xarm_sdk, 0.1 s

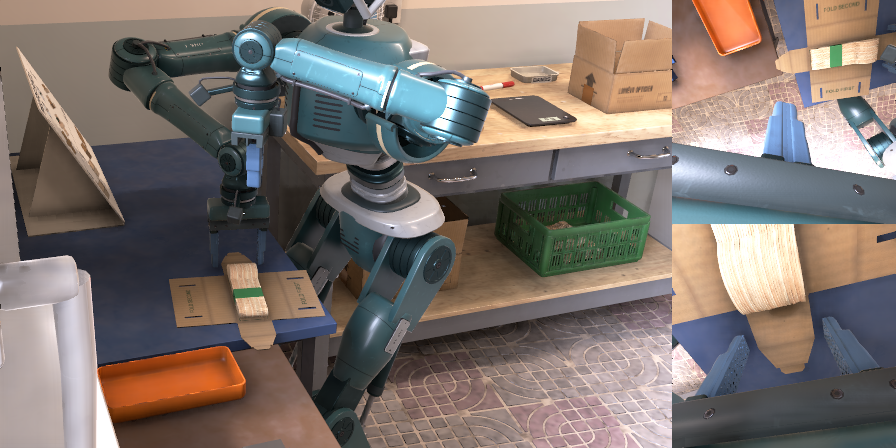R 296 18 18, 0 0 -100, 91 -42 0, 76. L 421 249 302, 0 0 -100, -74 -68 0, 0. Base. Camera 1181 1336 888, -58 -68 -44, -78 63 6
right.set_servo_cartesian([295.8, 18.1, 18.0, 179.8, -0.2, 65.0])
right.set_gripper_position(584)
left.set_servo_cartesian([421.3, 248.5, 301.8, 180.0, 0.1, -47.5])
left.set_gripper_position(0)
base.move(0.0, 0.0, 0.0)

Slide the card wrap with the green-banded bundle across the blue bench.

right.set_servo_cartesian([294.9, 17.0, 11.0, 179.8, -0.2, 65.0])
right.set_gripper_position(275)
left.set_servo_cartesian([421.3, 248.5, 301.8, 180.0, 0.1, -39.5])
left.set_gripper_position(3)
